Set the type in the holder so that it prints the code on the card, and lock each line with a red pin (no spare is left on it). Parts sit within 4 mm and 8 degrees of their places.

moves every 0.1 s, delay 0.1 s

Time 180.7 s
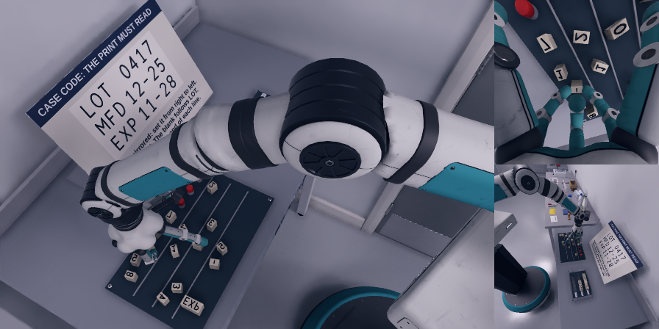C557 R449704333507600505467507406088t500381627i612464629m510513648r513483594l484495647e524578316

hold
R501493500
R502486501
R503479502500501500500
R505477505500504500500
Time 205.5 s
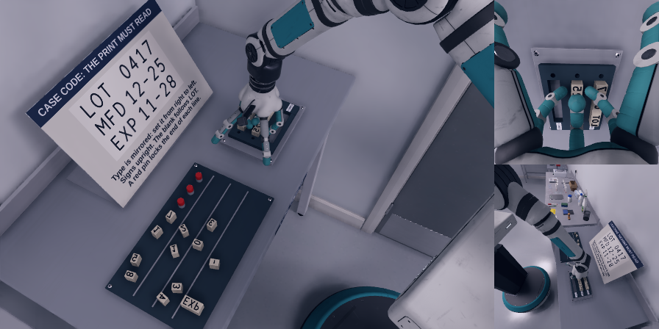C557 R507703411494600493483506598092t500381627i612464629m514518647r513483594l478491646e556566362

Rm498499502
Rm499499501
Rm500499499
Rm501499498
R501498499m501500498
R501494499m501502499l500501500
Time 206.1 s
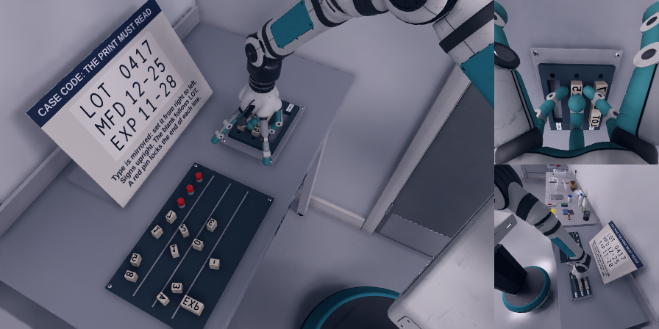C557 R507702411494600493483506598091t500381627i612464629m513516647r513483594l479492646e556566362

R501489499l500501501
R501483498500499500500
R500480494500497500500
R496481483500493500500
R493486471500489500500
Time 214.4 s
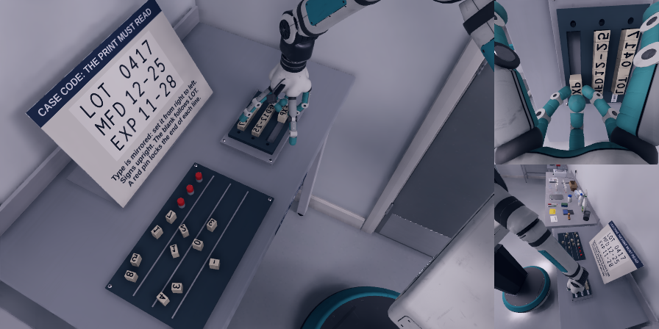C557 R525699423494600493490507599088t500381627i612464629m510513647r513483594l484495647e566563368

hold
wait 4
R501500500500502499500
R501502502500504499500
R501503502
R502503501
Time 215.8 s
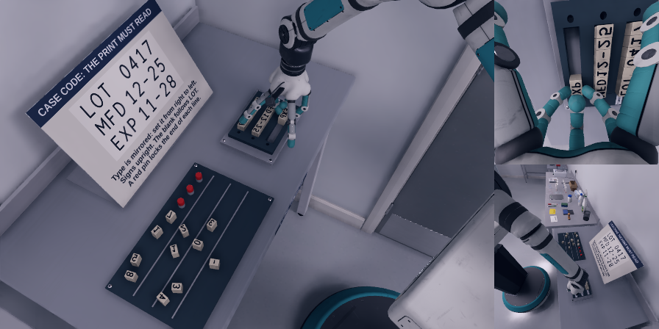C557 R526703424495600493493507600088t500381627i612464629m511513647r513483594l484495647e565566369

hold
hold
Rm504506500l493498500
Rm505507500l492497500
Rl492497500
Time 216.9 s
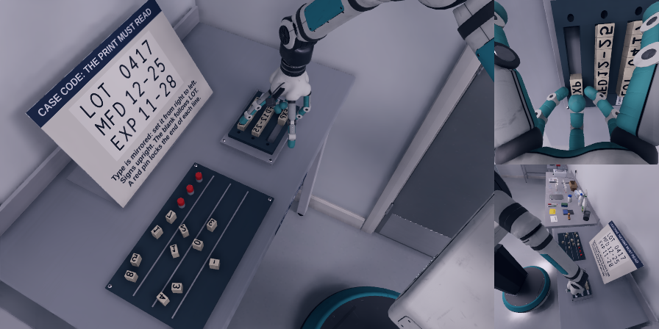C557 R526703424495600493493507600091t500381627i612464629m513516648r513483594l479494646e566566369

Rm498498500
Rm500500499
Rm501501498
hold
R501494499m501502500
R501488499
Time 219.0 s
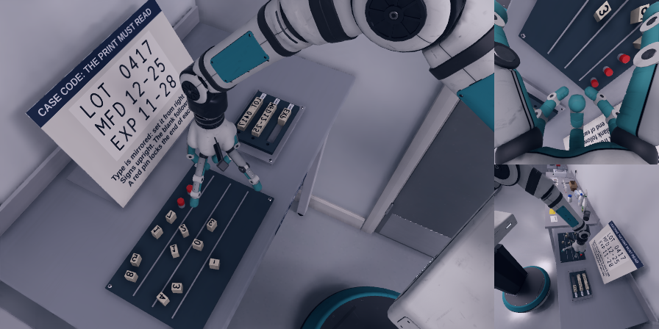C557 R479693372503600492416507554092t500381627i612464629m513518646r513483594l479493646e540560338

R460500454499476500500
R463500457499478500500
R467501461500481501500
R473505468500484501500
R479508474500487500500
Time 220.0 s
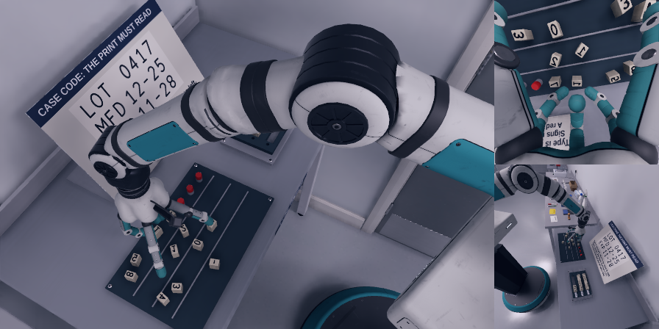C557 R451698341507600494400507503092t500381627i612464629m513518646r513483594l479493646e526575323

hold
hold
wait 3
R502499501
hold
hold
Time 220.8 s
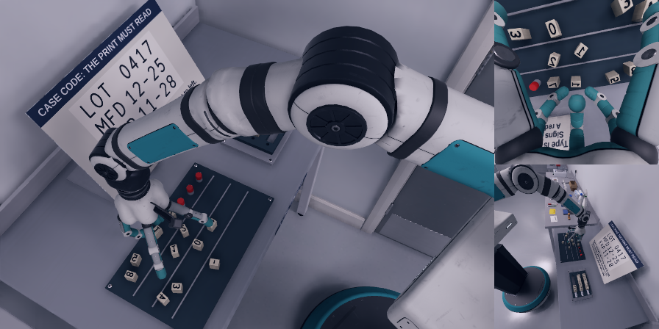C557 R452699342507600494400507503092t500381627i612464629m513518646r513483594l479493646e526575323

hold
R502503500
R502508500
R502511500
R501510500
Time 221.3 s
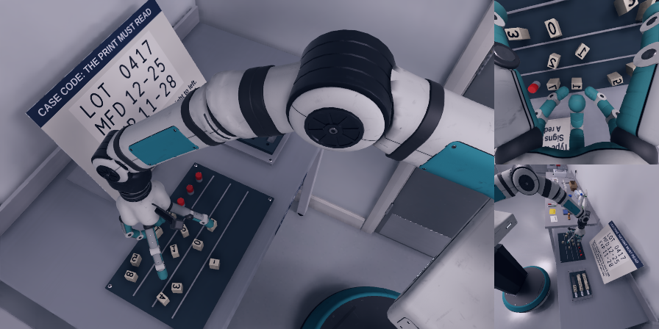C557 R452702342507600494400507503092t500381627i612464629m513518646r513483594l479493646e526577323

R501507500
R501504500
hold
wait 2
Rm496495500l505502500
hold
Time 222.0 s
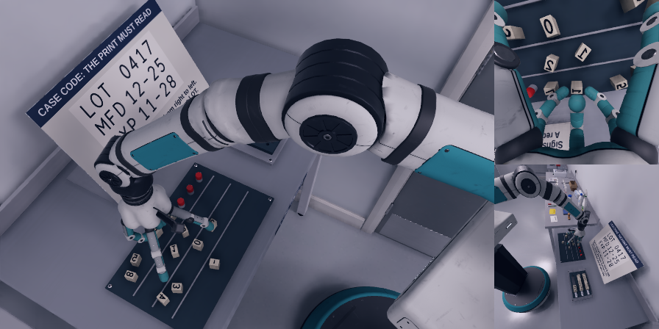C557 R452704342507600494400507503092t500381627i612464629m513517646r513483594l480493647e525579323

Rl505502500
Rm498498500
Rm498498500l503501500
Rm497497500l504502499
Rm496496499l505503498
Rm496496498l506503497
Rm495495497l507503497
Rm495495496l507504496
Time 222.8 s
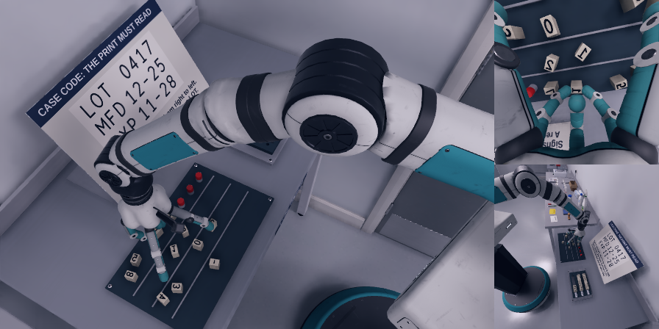C557 R452704342507600494400507503088t500381627i612464629m510513648r513483594l484494647e525579323

hold
hold
R502493500
R502487500
R503480502501501500500
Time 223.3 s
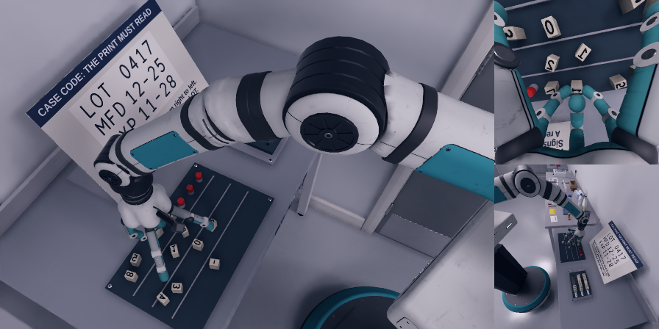C557 R452701342507600494400507503088t500381627i612464629m510513647r513483594l485494647e526577323

R506477505500502500500
R513478513500507500500
R522483523500512500500
R533489534500518500500
R541493542500522499500
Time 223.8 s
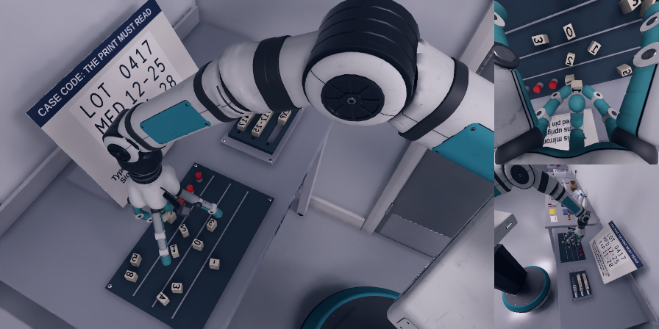C557 R460693351505600494402507520088t500381627i612464629m510513647r513483594l485494647e532566328

R546497547500525499500
R548499548500526500500
R548499549500527500500
R548499550500526500500
R548499551500526500500
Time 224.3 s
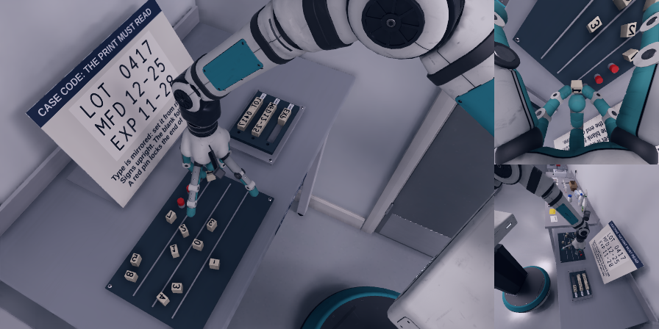C557 R485693377502600491423507563088t500381627i612464629m510513647r513483594l485494647e544558343

R548499550500527499500
R547498550500526499500
R545498549501525500500
R542500545501524500500
R539502540501522499500
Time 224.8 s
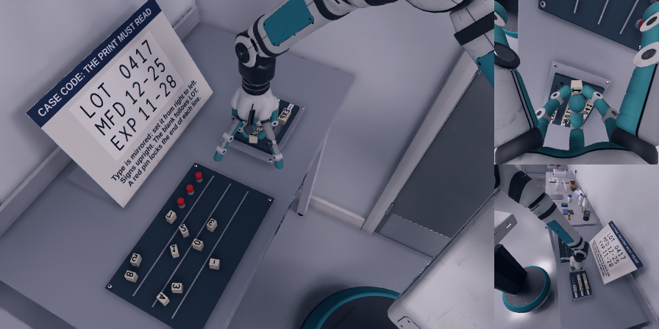C557 R511693406498600491465507593088t500381627i612464629m510513647r513483594l485494647e557556356

R532506533500518499500
R526509526500514500500
R518510519501510500500
R513509512501506500500
R507506506501503500500
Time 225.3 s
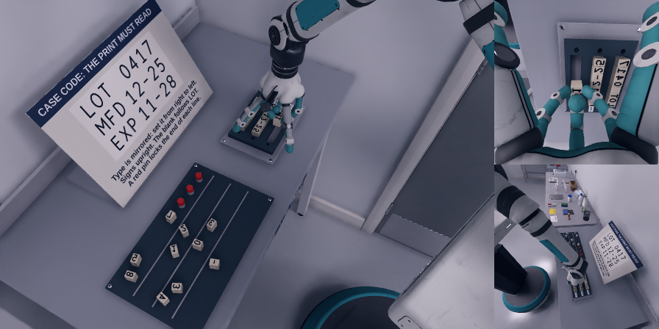C557 R521697416496600492484507598088t500381627i612464629m510513647r513483594l485494647e563560364

R504504503500502500500
R501502501
R501501500
hold
hold
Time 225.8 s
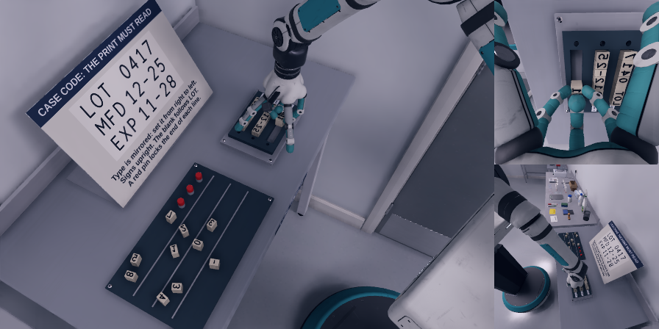C557 R522699417496600492486507599088t500381627i612464629m510513647r513483594l485494647e564561365

hold
hold
hold
R500499499
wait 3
R501501501
R502502502500499500500
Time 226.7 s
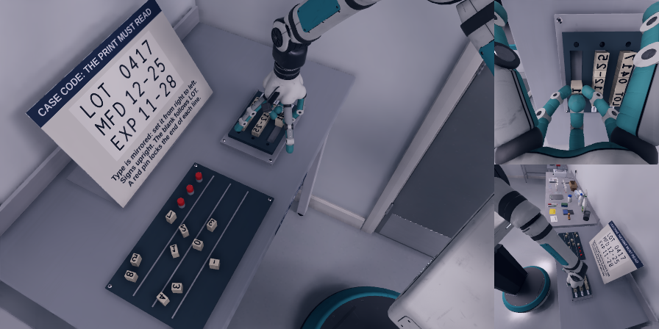C557 R522699417496600492486507599088t500381627i612464629m510513647r513483594l485494647e563562365

R502503502
R502503501
R502504501
R502504500
R501504500
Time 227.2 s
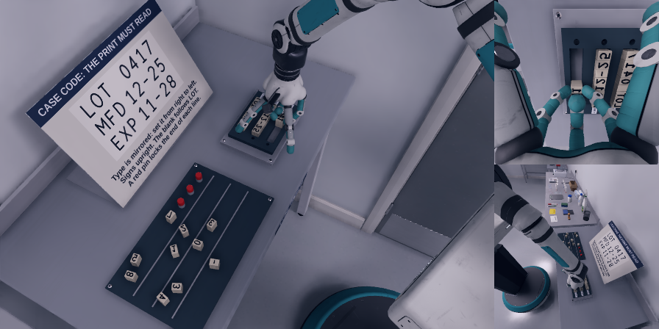C557 R522701418496600492485508599088t500381627i612464629m510513647r513483594l485494647e563564366

R501504500
hold
hold
hold
Rm504506500l493498500
Rm505507500l492497500
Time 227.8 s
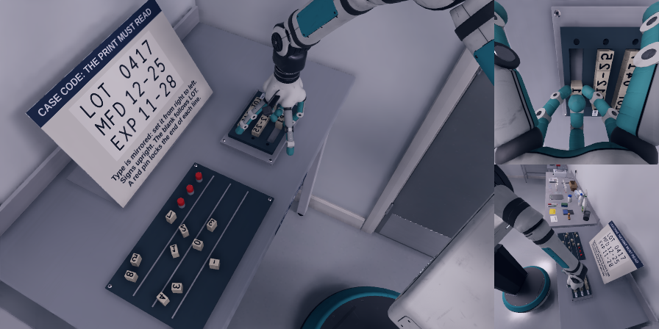C557 R522703418496600492485507599089t500381627i612464629m511514647r513483594l484494647e563564366

Rl492497500
Rl496499500
Rm503504502l501500500
Rm502503503l503501500
Rm501500503
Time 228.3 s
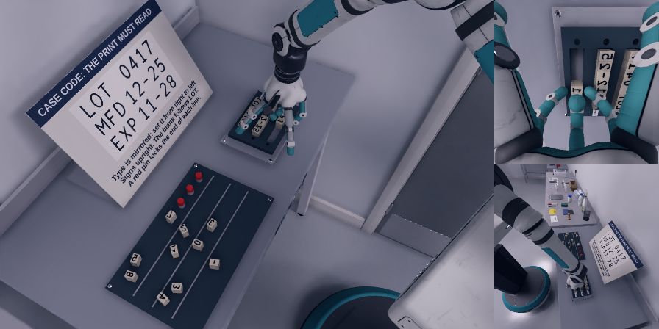C557 R523703418496600492485507599092t500381627i612464629m513517647r513483594l478492647e563564366

Rm499498502
R501500500m500499502
Rm500499501
Rm501500500
Rm501501498
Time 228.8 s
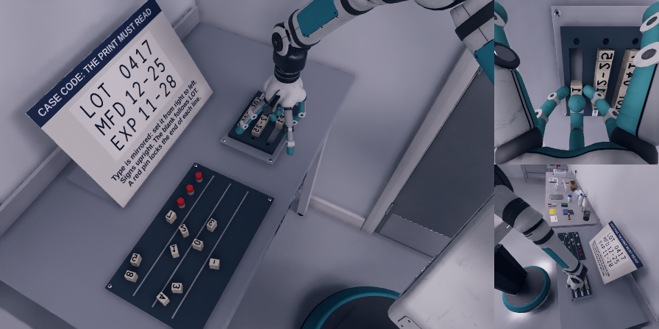C557 R523703418496600492485507599090t500381627i612464629m512515649r513483594l480493647e563564367

R501498499m504506499
R501494500m502503499
R501489500m501502500
R500483498500499501500
R498480494500496501500m499499500
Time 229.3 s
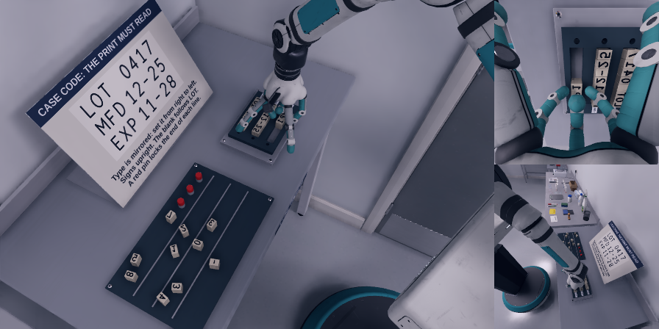C557 R522699418496600492485507599092t500381627i612464629m514518647r513483594l480493647e564561365

R492482486500490500500m499500500l499500500
R485486476500483500500
R477490465500474500500
R472494457500467500500
R469497452500463500500
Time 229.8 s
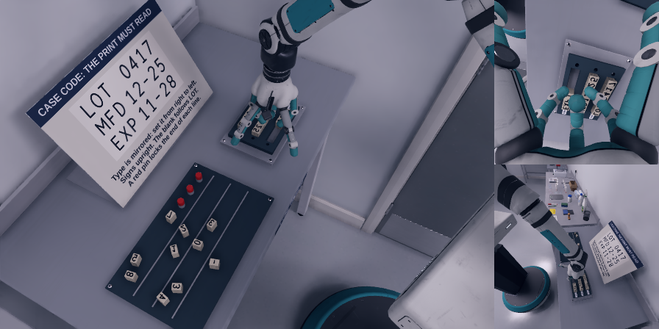C557 R513692404499600491449507586092t500381627i612464629m513518647r513483594l479493647e559555357

R468499450500461500500
R467499449500461500500
R467499449500461500500
R467499448499461500500
R467499449499461500500
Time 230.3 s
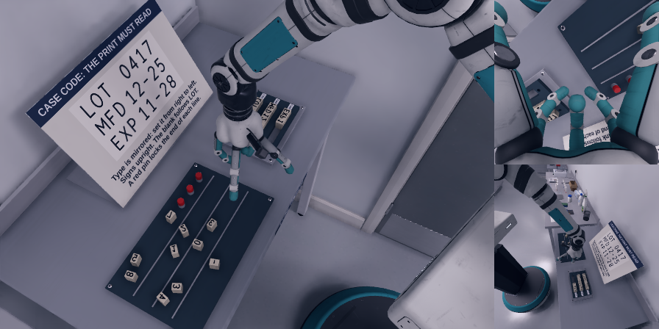C557 R492692374506600494403507522092t500381627i612464629m513518647r513483594l479493647e547553342

R467499450500461500500
R468499450500461501500
R468499451499461501500
R468499452499463500500
R470500455500465500500
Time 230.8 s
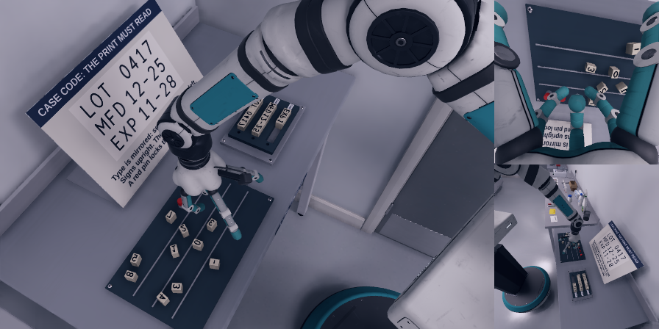C557 R476692350509600498409507458092t500381627i612464629m513518647r513483594l479493647e537556326

R473502459500468500500
R478505466499474501500
R483509473499480501500
R488509482500485501500
R492509488500490500500
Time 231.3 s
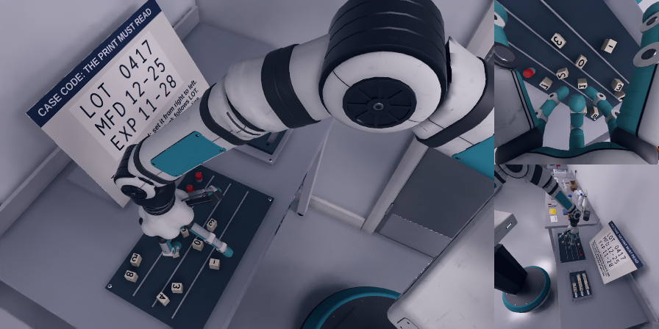C557 R464696334509600502437507423092t500381627i612464629m513518647r513483594l479493647e530562317

R496506493500495500500
R500504496500498500500
R500501498
hold
R501500500
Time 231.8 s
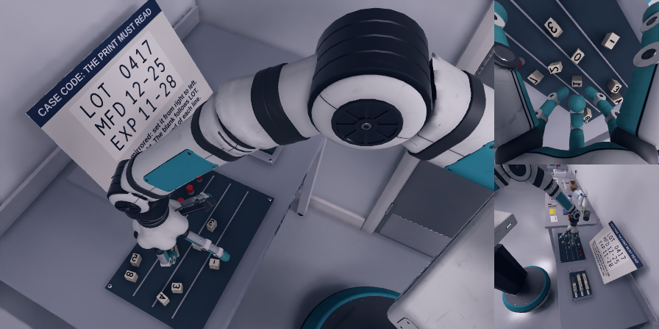C557 R462699331509600503441508419092t500381627i612464629m513518647r513483594l479493647e529565315

hold
R502499500
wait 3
R502503500
R502508500
R502511499
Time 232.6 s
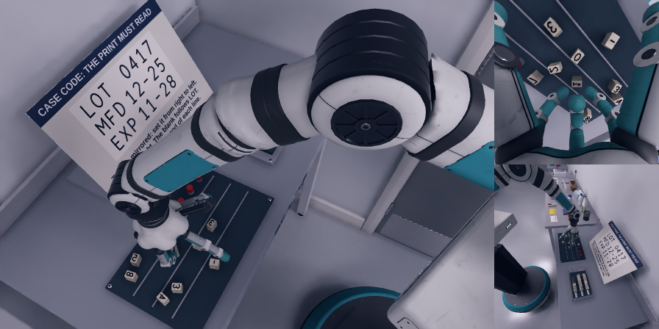C557 R463701331509600503441508420092t500381627i612464629m513518647r513483594l479493647e528566316

R501510499500501501500
R501507500
R502504500
hold
hold
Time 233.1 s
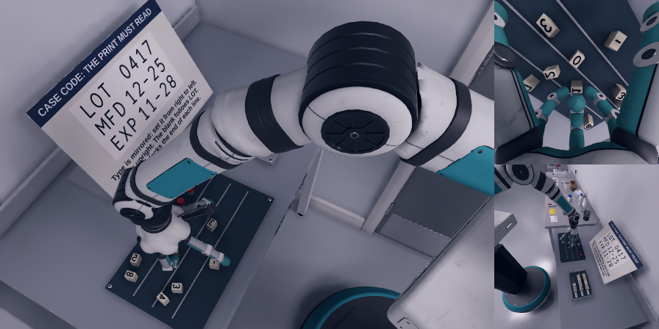C557 R463704331508600503440507420092t500381627i612464629m513518647r513483594l479493647e527568316

R501499500
hold
Rm496495499l505502500
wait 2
Rm499498500
Rm499498500l503502499
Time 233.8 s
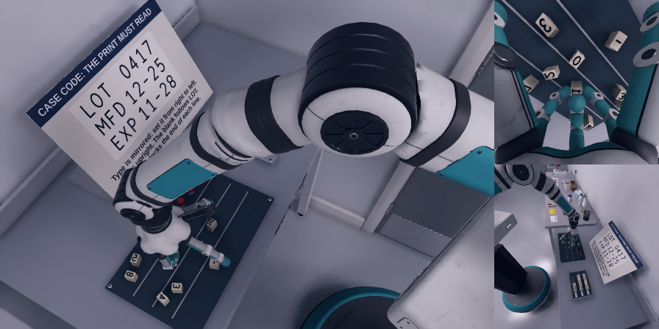C557 R463705331508600503440507420089t500381627i612464629m510514647r513483594l483494647e527568316

Rm498497500l505502499
Rm497496499l506503498
Rm496495498l506504497
Rm495495497l507504497
Rm494495496l506504496
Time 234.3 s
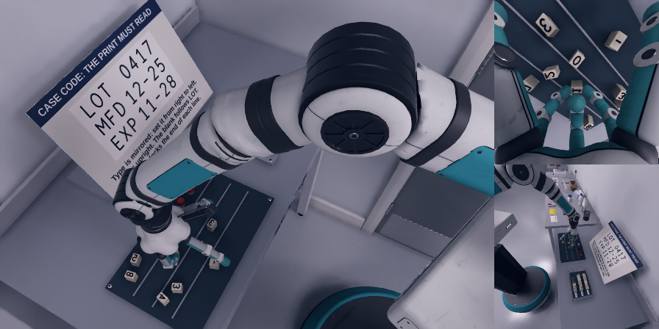C557 R463704331508600503440507420088t500381627i612464629m511513648r513483594l484495647e527568316

hold
hold
R502493500
R502486500
R503480502500501500500
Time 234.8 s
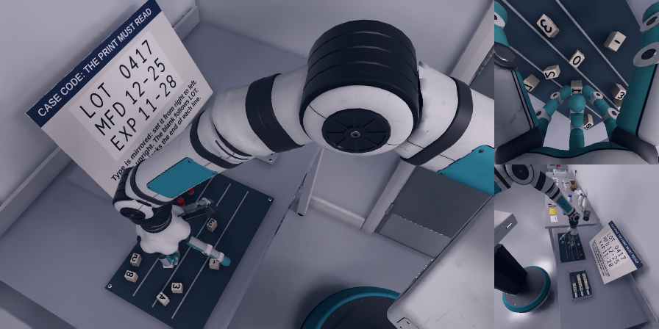C557 R463702331508600503440507420088t500381627i612464629m510513647r513483594l484495647e528566316

R505478505500504500500
R511479515500512500500
R518483525500520500500
R527488537500530500500
R534493546500538500500
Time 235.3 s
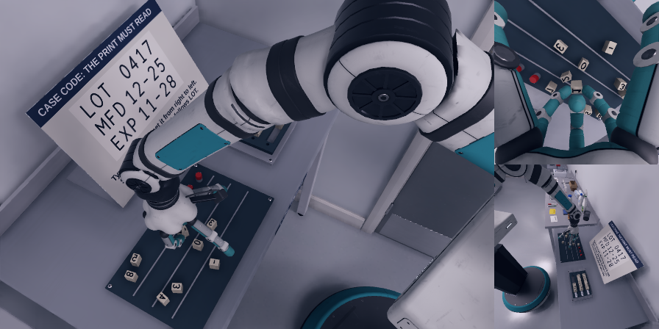C557 R470693341509600500420507441088t500381627i612464629m510513647r513483594l484495647e534558321

R538497552500542500500
R539499554500544500500
R539498555500545500500
R539498554500545499500
R539498554500545499500
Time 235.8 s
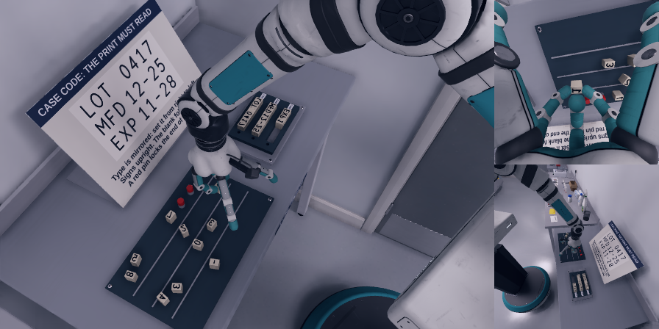C557 R492692373506600493404507527088t500381627i612464629m510513647r513483594l484495647e545553339

R540500554500545500500
R540500554501545500500
R538500553501544500500
R534500550500540500500
R531502545500536500500
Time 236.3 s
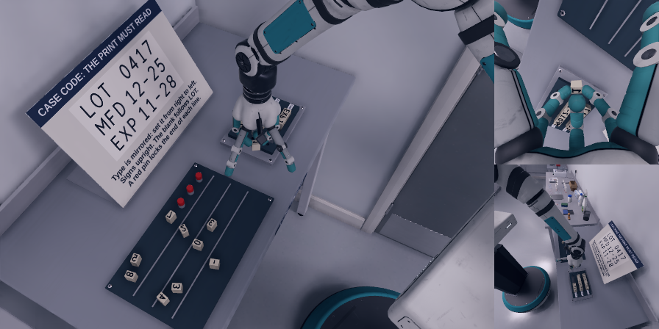C557 R511693401499600491453508588088t500381627i612464629m510513647r513483594l484495647e557554354

R526506537501530500500
R521509530501524500500
R515510521500517500500
R510509514500511500500
R506507507501506499500
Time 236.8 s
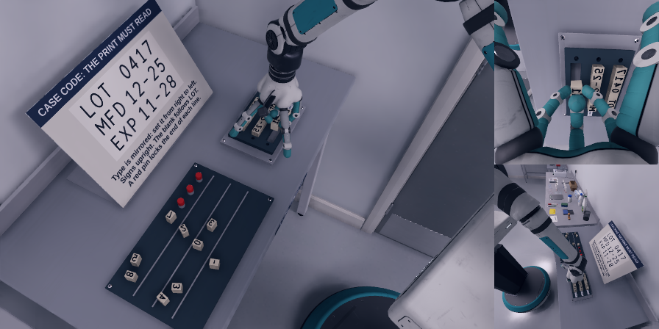C557 R520698414496600492486508599088t500381627i612464629m510513647r513483594l484495647e562559363

R503504503501503500500
R502502501
R502501500
hold
hold
hold
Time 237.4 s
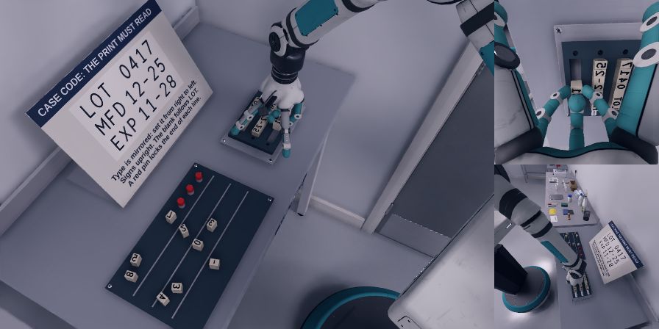C557 R520699414496600492488507599088t500381627i612464629m510513647r513483594l484495647e562560364

R501500501
R502501503
R503503503500501501500
R502503502
R502504500500500500500
R502504500
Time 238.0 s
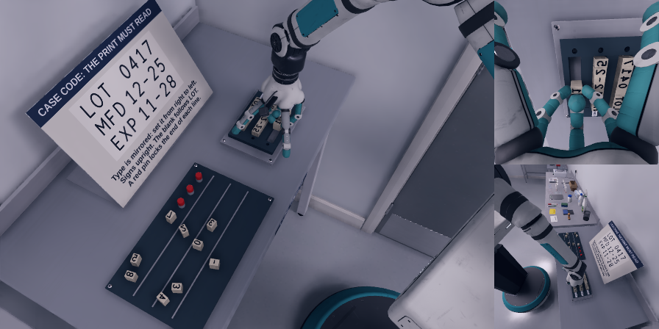C557 R521701415495600492488507599088t500381627i612464629m510513647r513483594l484494647e563562365

R502504500
R502504500
hold
hold
hold
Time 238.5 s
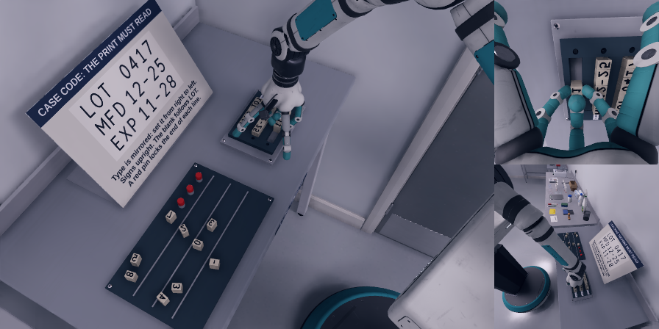C557 R521703415495600492488507599088t500381627i612464629m511513647r513483594l485494647e562563365

Rm504506500l493498500
Rm505507500l492497500
Rl492498500
R501499500l496499500
Rm501502501l501500500
Rm500502502l503501500
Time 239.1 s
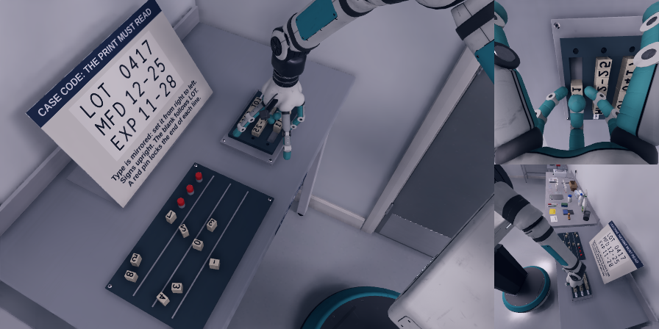C557 R521703415495600492488507599092t500381627i612464629m514517646r513483594l477492647e562563365

Rm499501502
Rm498499502
Rm499499502
Rm500498501
hold
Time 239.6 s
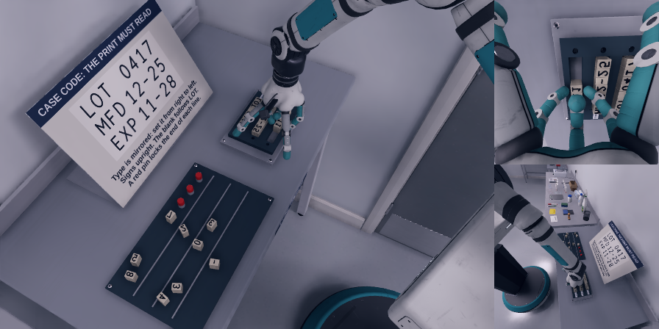C557 R521703416495600492488507599090t500381627i612464629m512516649r513483594l480493647e562563365

Rm502499498
Rm501500498
R501494500m501502498
R501488499l499500500
R500483497m500503500
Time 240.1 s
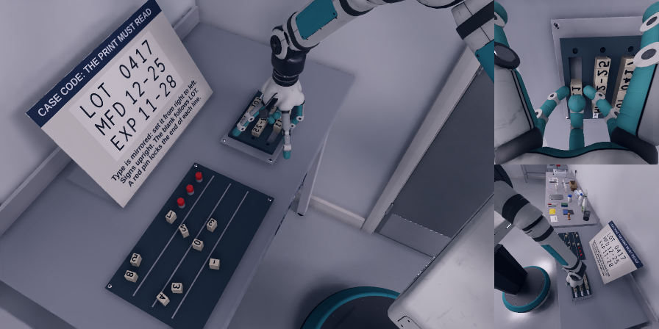C557 R521700415495600492488507599091t500381627i612464629m513516646r513483594l480493647e563562365

R499481494
R495482484500498500500
R490486472500497500500
R484491458500495500500
R480494448500494500500
